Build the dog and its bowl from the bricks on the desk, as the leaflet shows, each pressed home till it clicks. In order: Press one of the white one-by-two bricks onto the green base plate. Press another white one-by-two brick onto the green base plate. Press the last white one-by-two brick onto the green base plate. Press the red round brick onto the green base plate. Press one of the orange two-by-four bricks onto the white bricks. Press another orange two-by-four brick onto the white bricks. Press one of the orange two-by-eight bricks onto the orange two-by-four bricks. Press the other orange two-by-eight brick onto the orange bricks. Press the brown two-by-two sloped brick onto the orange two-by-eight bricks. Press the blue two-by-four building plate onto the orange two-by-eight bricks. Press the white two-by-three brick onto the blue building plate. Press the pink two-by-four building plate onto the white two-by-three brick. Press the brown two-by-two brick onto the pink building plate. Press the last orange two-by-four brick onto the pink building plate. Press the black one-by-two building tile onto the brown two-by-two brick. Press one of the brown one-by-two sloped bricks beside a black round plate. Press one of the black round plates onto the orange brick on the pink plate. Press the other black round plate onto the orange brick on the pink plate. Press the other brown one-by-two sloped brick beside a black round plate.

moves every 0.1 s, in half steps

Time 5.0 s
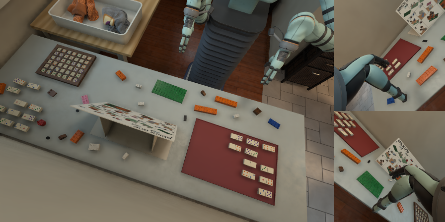C566 R525646401500600500464500407081t513490603i518589604m503589605e552657465 L612643359500600500535500594081t513510603i518411604m503410605e692620388

R499498502 L499496502
Re490502502
Re478502505
hold
hold
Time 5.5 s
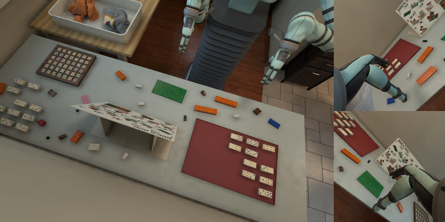C566 R525646401500600500464500407081t513490603i518589604m503589605e549657466 L612643359500600500535500594081t513510603i518411604m503410605e691620388

hold
B501499500
B505492500
B511481500
R490500502 L490498502 B517470500
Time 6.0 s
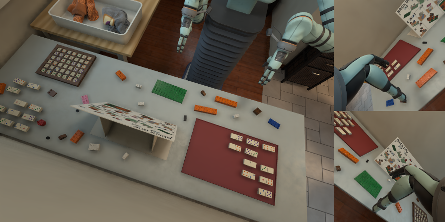C566 R520646400499600500464500407081t513490603i518589604m503589605e545657465 L607643359499600500535500594081t513510603i518411604m503410605e687620387

B523460500
B527453500
B530449500
B531448500
B529450500
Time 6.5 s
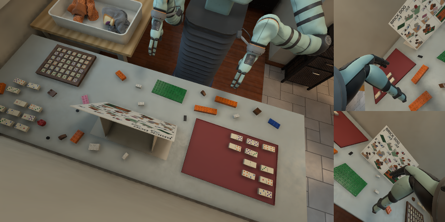C566 R487647394500600500464500407081t513490603i518589604m503589605e516657460 L574644353500600500535500594081t513510603i518411604m503410605e658620382

B526455500
B522462500
B516472500
B509483500
hold
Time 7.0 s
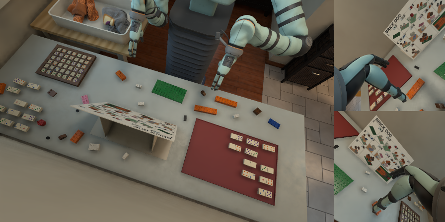C566 R469647392501600500464500407081t513490603i518589604m503589605e496657457 L556643350501600500535500594081t513510603i518411604m503410605e638620379

hold
hold
hold
hold
hold
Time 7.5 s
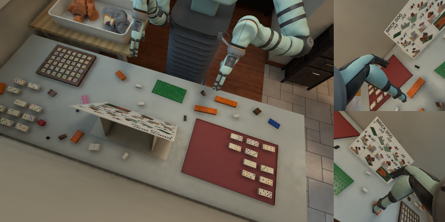C566 R471646392500600500464500407081t513490603i518589604m503589605e495657457 L557644350500600500535500594081t513510603i518411604m503410605e637620379

hold
hold
hold
hold
R499500502 L499500502
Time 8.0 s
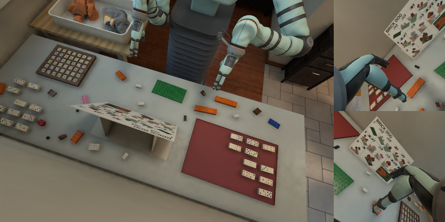C566 R471646392500600500464500407081t513490603i518589604m503589605e495657457 L558643350500600500535500594081t513510603i518411604m503410605e637620379

R497512501e468516507 L497512501e503502493
R497528501e444534512 L497526501e506510487
R497542501e439544514 L499540502e505524485
R499550502501500498500e434544518 L499550502e506530487
R501548503e442542515 L500546500e504532486
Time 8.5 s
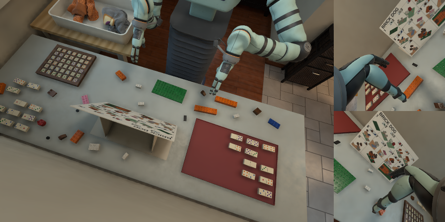C566 R470658392500600501464501407081t513490603i518589604m503589605e482666462 L557655350500600500535500594081t513510603i518411604m503410605e639625377

R501540503e453540507 L501540503e502532486
R499538502e459538503 L501538503e502530486
R499536502e460536501 L501536503e500530485
R501534503e459534499 L499534502e500528485
R501534503e473538496 L499532502e501526483
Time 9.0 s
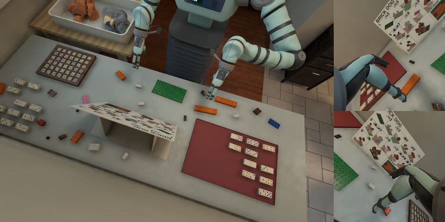C566 R470669392500600501464501407081t513490603i518589604m503589605e470676463 L557666350500600500535500594081t513510603i518411604m503410605e639633373

R499526502e496544485 L501524503e501520478
R499510502497500501500e511536476 L501510503e500506480
R501498503 L501498503
R503494503500500500500
hold
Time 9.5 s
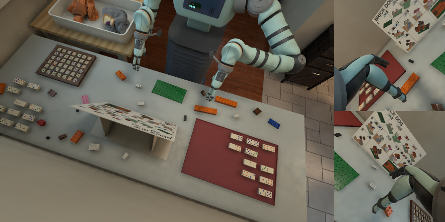C566 R471671392500600500464500407081t513490603i518589604m503589605e471684459 L557668350500600500535500594081t513510603i518411604m503410605e640635369

hold
hold
R498500499
Re485490513 L499500502e500498504
R501500503e480480524 L499500502e500494509
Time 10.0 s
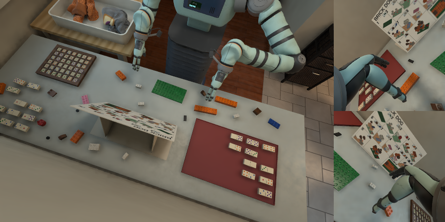C566 R470671391500600500464500407081t513490603i518589604m503589605e470683461 L557669350500600500535500594081t513510603i518411604m503410605e640635370

Re481472531 Le500492513
Re482468534 L500500504e501492516
Re483462536 Le501488518
Re485458537 Le500486520
Re487454538 Le501482522
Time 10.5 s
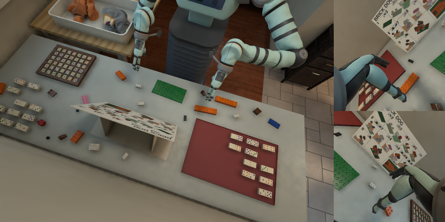C566 R470671392500600500464500407081t513490603i518589604m503589605e466673469 L557669350500600500535500594081t513510603i518411604m503410605e640631374

Re488454536 Le501480522
Re491454533 Le500480520
Re494456528 Le500480520
R499498502e495458524 Le499480517
Re495462520 Le498480514
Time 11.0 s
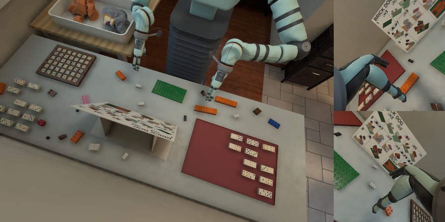C566 R470671392500600500464500407081t513490603i518589604m503589605e464661477 L557669351500600500535500594081t513510603i518411604m503410605e640625379

R501498503e497468516 L501496503e499484513
R501496503e499476513 Le498486508
hold
Re500490504 Le498494504
hold
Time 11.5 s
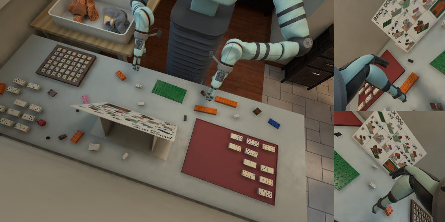C566 R470671392500600500464500407081t513490603i518589604m503589605e463655480 L557668351500600500535500594081t513510603i518411604m503410605e640622381

hold
hold
hold
hold
R497506497t500504501i500496501m500496500
R495520491500498500500t500510501i500490501m500490500
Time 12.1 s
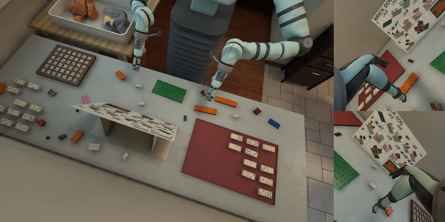C566 R470672391500600500464500407081t513491604i518588605m503589605e463655480 L557669351500600500535500594081t513510603i518411604m503410605e640622382

R490538482500496500500t500511501i500487501m500488500
R487556474498496499500t500512500i500488500m500488500
R487566470498496499500t500511500i500489500m500488500
R486572467497494501500t500511500i500489500m500488500
R486570467497494501500t500505500i500498500m500499500
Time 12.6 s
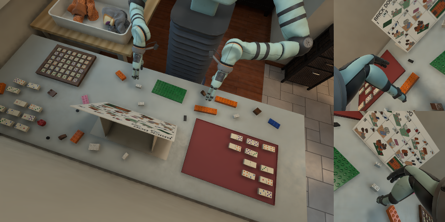C566 R467689384500600500468500405048t513508605i518568606m503570605e461654478 L557669351500600500535500594081t513510603i518411604m503410605e640622382

R485562471498494499500t501519498i500490499m500495499
R490544478t500503500i500497500m500495500
R493526486t500501500m500495500
R498510495i500501500
hold
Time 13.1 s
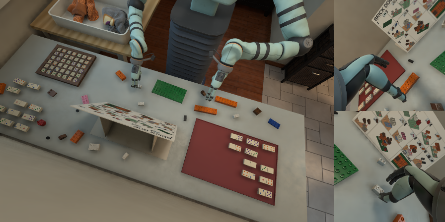C566 R464700378501600500471500404036t513515605i518564606m503564605e461653474 L557669351500600500535500594081t513510603i518411604m503410605e640622382

hold
R499496502
hold
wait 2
R501494503
hold
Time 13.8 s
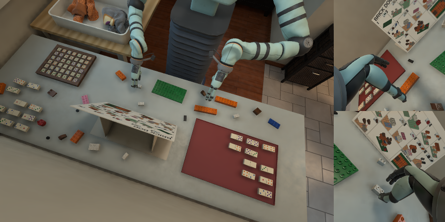C566 R464700378500600499471499404036t513515605i518563605m503564605e460653474 L557669351500600500535500594081t513510603i518411604m503410605e640622382

R499496502
hold
hold
R502504501
R502514501
R502530501502498501500
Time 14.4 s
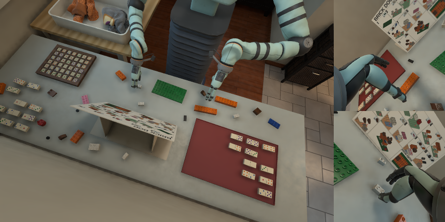C566 R464701378501600499471499404037t513515605i518563605m503564605e461653474 L557668351500600500535500594081t513510603i518411604m503410605e640622382

R503540499
R503532499
R502518501
R501506503
hold
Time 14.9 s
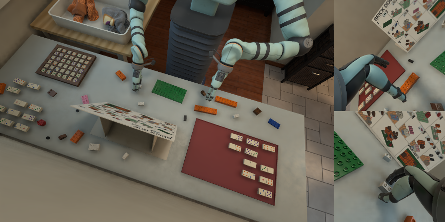C566 R465709378500600500472500404037t513515605i518563605m503564605e462654473 L557669351500600500535500594081t513510603i518411604m503410605e640622382

R499498502
hold
Rt500503500i500497500m500497500
Rt500505500i500495500m500495500
Rt500505500i500495500m500495500
Rt500505500i500495500m500495500
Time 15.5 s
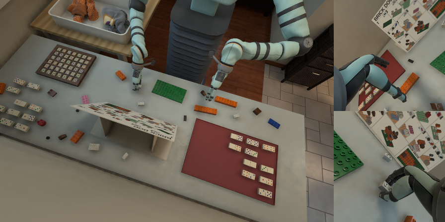C566 R465709378500600500472500404027t513519605i518559605m504559605e462654473 L557668351500600500535500594081t513510603i518411604m503410605e640622382

Rt500504500i500495500m500495500
Rt500504500i500495500m500495500
Rt500505500i500495500m500495500
Ri500495500m500495500
Rt500505500i500495500m500495500
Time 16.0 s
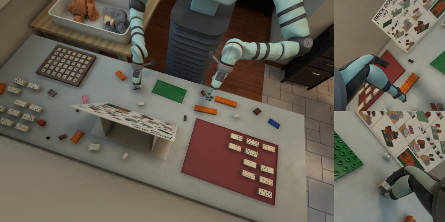C566 R465709378500600500472500404014t513525605i518551606m504552605e462654473 L557668351500600500535500594081t513510603i518411604m503410605e640622382

Rt500505500i500494500m500495500
Rt500502499i500498499m500500499
Rt501517493i499489495m500495497
Rt504532484i499480490m500490495
Rt506540476i498474485m501486493
